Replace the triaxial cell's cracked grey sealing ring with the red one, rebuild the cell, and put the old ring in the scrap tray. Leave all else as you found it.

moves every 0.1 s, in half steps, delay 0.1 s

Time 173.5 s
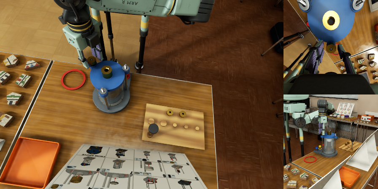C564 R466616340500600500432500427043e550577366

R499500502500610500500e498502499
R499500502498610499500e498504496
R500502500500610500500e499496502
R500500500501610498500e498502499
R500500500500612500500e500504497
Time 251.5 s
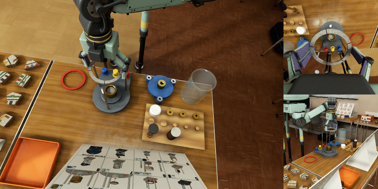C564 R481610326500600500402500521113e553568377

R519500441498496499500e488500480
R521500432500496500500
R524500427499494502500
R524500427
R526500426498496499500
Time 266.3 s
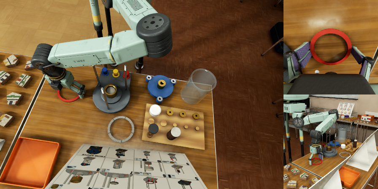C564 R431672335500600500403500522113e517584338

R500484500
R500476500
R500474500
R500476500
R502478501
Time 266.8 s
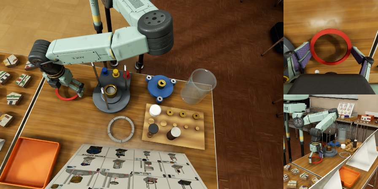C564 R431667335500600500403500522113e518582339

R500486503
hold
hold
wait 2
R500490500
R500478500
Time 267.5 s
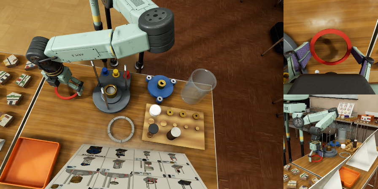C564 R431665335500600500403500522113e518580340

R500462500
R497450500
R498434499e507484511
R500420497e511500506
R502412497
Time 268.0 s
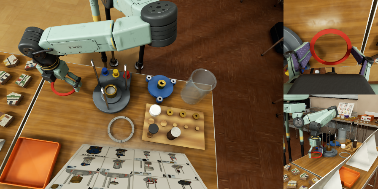C564 R430654335500600500403500522113e519576342

R500408500e503496502
R499406502e498502499
R497404500
R500404500
R503404500
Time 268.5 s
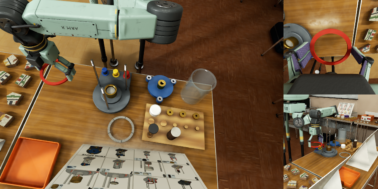C564 R431630335500600500403500522113e521574343

R512414497
R527430496
R553458491
R578482488
R594498488e575518544
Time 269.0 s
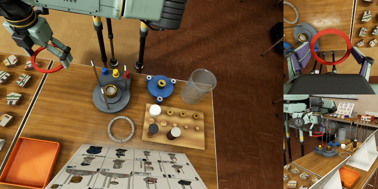C564 R434610335500600500403500522113e524568348

R596500489e575508554
R597500487
R598500486
R596500489e560522556
R590500493e554494571
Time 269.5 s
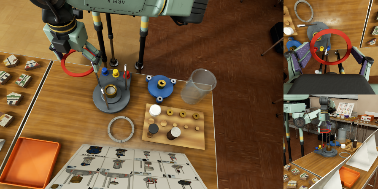C564 R461609331499600500403499522113e543573360

R575504496
R555514495e530504539
R532526492
R517536495
R507544498
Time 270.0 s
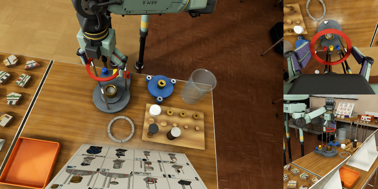C564 R478612329500600500403500522113e554575373

R503548500
R501550498
R500550500
R500556500
R500560500
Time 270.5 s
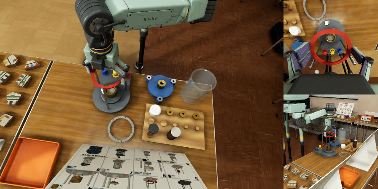C564 R479625329500600500403500522113e556582373

R500564500
R500564500
R500568500
R502568501
R502570501
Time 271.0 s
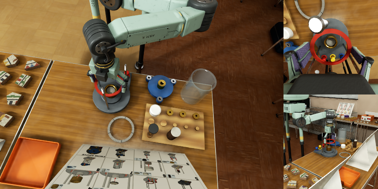C564 R479641329500600500403500522113e558590372

R500566500
R500556500
R500540500
R500526500
R499520502
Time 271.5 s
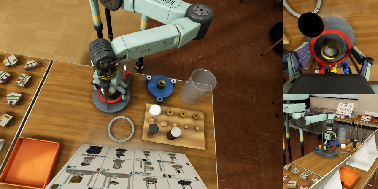C564 R480657329500600500403500522113e559598372

R500514500
R500512500
hold
hold
R500500500
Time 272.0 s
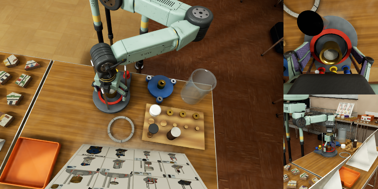C564 R479661329500600500403500522113e559600372

hold
hold
Re499480502
Re498458503
Re496444505
Re496450505
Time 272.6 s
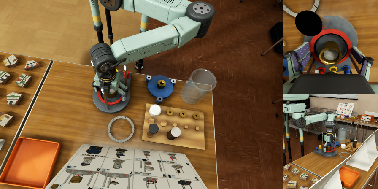C564 R479661329500600500403500522113e558596372

hold
hold
R500504500
R500508500
R500510500
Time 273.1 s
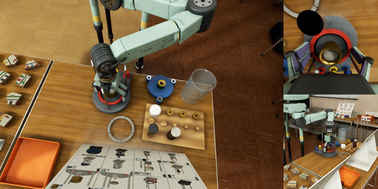C564 R479661329500600500403500522113e558590373

R500510500
R499510502
R499510502
R500510500
R502510501
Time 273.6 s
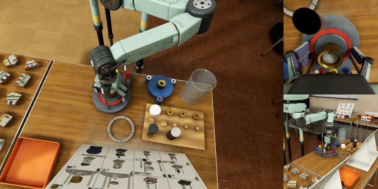C564 R479664329500600500403500522113e558591372

R500510500
R500510500
hold
hold
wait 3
R500504500500500500514
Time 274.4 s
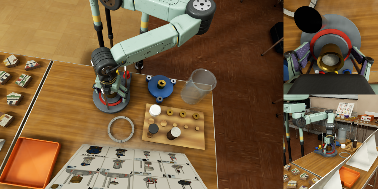C564 R479666329500600500403500522113e558592372

R500502500
hold
hold
hold
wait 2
R500488500
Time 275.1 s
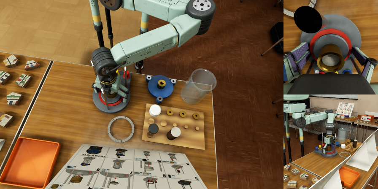C564 R479666329500600500403500522120e558592372

R500476500
R500462500
R498450499
R498434499
R498422499
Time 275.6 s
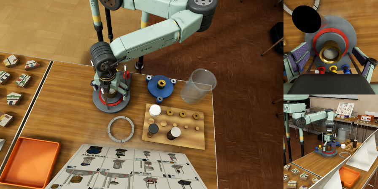C564 R479658329500600500403500522120e558588373

R502410501
R504402501500500500500
R502402501
R497402500
R499402502
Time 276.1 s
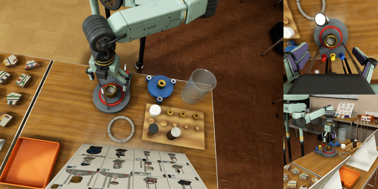C564 R480635329500600499402500522120e557578377

R503402500501500498497
R512410494e488462511
R521424486500500500484
R545452469502496501500
R566478455502492501476
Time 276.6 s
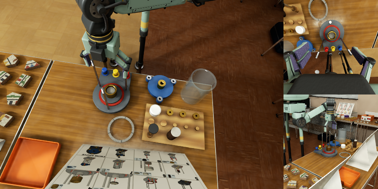C564 R481611328500600499402500522114e554568379

R579496445500490500500e513510513
R583502441500488497477
R584502439500488497500
R584504439500488500483
R584508442500490500500
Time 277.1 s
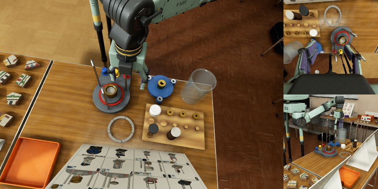C564 R501608315500600500401500514077e557571381

R581516447498490499493
R578524447497490498500
R579530445498488499496
R580534444500488497500
R579536445500490497495
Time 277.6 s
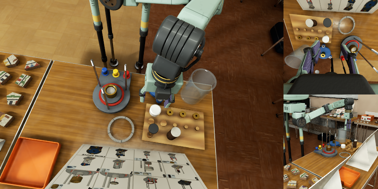C564 R522613300499600500400499504061e558576380

R576536446498490499500
R575538447498490499496
R564546454498488499500
R550558463498488499500
R530570478497490498500
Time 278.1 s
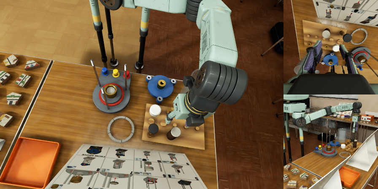C564 R541622287499600501400499494054e556582373

R510576490497490498500
R500570500
R500556500500498500503
R500538500500500500500
R500526500
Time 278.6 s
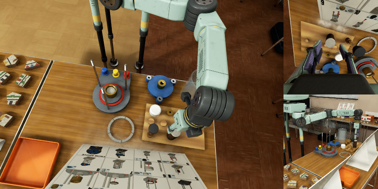C564 R545640284500600500401500488054e558590373

R502518501498500499496
R502512501
R500508500500500500500
hold
hold
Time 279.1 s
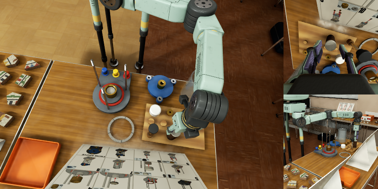C564 R545644284500600500401500488053e559592374

hold
hold
R500508500500500500503
R500516500500500500497
R501524498
R501528498500500500495
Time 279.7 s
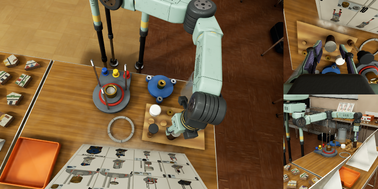C564 R545646284500600500401500488051e559593373

R501530498
R500532500
R499528502
R499520502
R500510500
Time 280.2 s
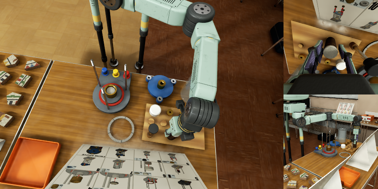C564 R545654284500600500401500488048e559597373

hold
hold
R501500498500500500493
hold
R498500499
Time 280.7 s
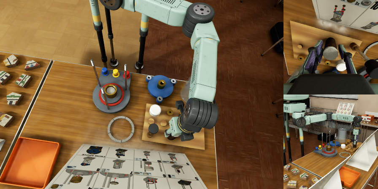C564 R545655284500600500401500488045e559598374

hold
R500500500500500500494
hold
R500500500
hold
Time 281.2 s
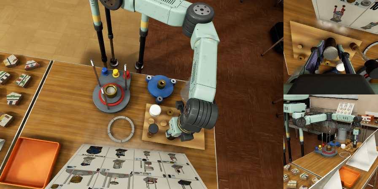C564 R545655284500600500401500488038e559598373

R500500500500500500497
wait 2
R500490500
R502480501
R502466501
R500456500
R500442500
R500434500
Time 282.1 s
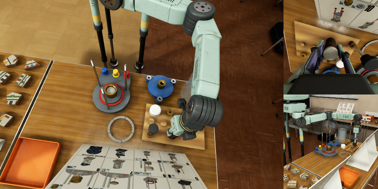C564 R545650284500600500401500488038e559595373

R502426501
R499424502
R498420503500504500500
R492424504500506500500
R479434514500508500500
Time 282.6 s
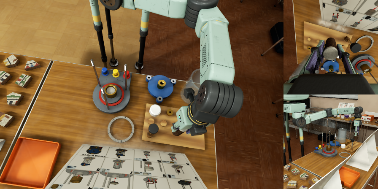C564 R545630285500600500401500489038e557585373

R461446523500510500500
R448460533500510500500
R439468538500508500500
R435472543500508500500
R434472545502508501500
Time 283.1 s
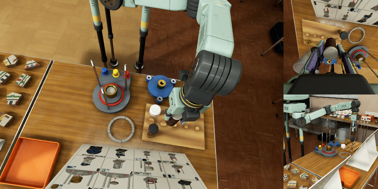C564 R535617291500600499400500496038e557579376

R434472545502508501500
R434474542502510501500e496478512
R434476542502510501500
R434478545502508501500
R433484546502508501500
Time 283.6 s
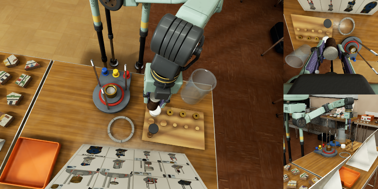C564 R518610302500600499400500505038e557574380

R431490545500508500500
R430496544500508500500
R430498546502510501500
R431498548502510501500
R433496549502508501500e492484497
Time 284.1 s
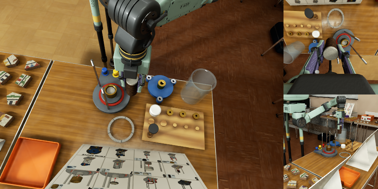C564 R500608314501600499401501512038e556571381

R433496549502508501500
R434498547502508501500
R443508539502510501500
R456518529502508501500
R475530519500506503500
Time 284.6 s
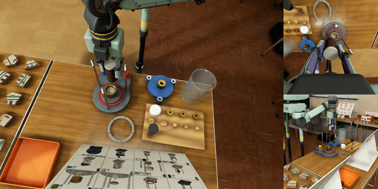C564 R484608326501600500402501519038e553567379

R488542511e506512499
R496552505500500500500
R499554502
R499556502
R499556502
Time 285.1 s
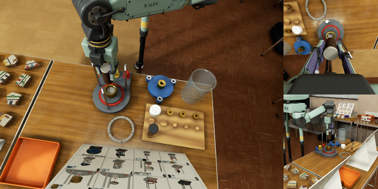C564 R479620329501600500403501522038e555571377

R500550500
R501540498
R500528500
R500518500
R500514500
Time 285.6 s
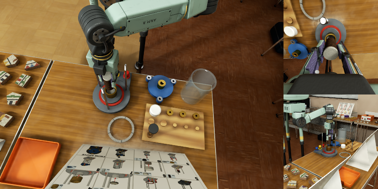C564 R479631329501600500403501522038e556576376

R501512498
hold
R500502500
hold
hold
hold
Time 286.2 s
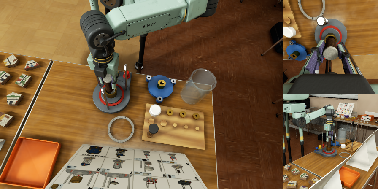C564 R479634329500600500403501522038e556578376

R502504501
R502508501
R500512503
R500512503
R500512500
R501510498
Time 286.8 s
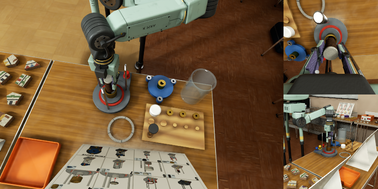C564 R479637330500600500403501522038e557579376

R500510500
R500512500
R500512500
R498512499
hold
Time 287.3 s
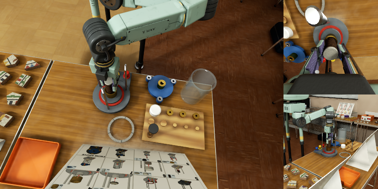C564 R479640330500600500402501522037e557580376

R499502502
hold
hold
hold
R500502500502500501505
hold
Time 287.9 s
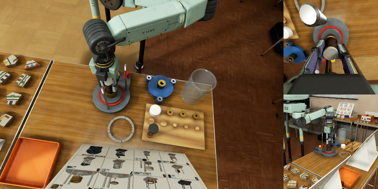C564 R479641330501600499402501522037e557581375

hold
hold
R500498500500500500510
hold
hold
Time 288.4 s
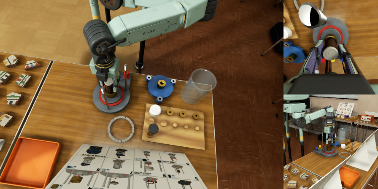C564 R479641330500600500402500522046e557581375

hold
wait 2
R500490500
R500478500
R498462499e495476506
R498450499
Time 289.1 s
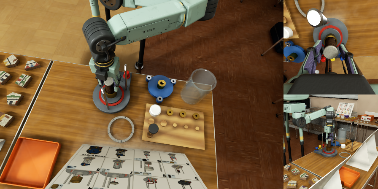C564 R479639329500600500402500522053e557580376

R500432500
R502422501500500500504
R503412500
R507410498
R517424495500498500500
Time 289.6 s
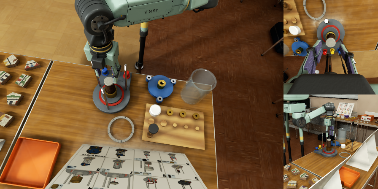C564 R479620329500600500402500522056e555572378

R532444489500496500500e499480520
R556468478
R575488470500496500500
R589502466501494498505
R593504464501494498500
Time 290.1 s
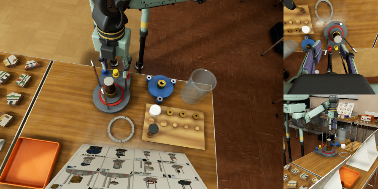C564 R490607325500600500402500520057e556570383

R591504465500496500500e519516525
R592506468498496499500
R584516472498494499500
R576532476
R564554477500496497500
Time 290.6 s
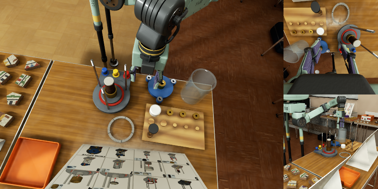C564 R514609317499600500401499515062e561575389

R557572479500494497500
R545582482498494499505
R534586486500496500500
R521590493500496500500
R511594499498494499497
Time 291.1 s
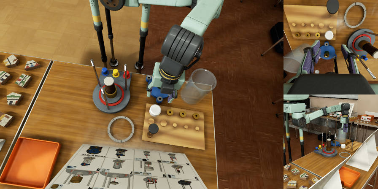C564 R528627312500600500401500511066e565586391

R504590501
R500582500
R497570500
R499558502
R499542502
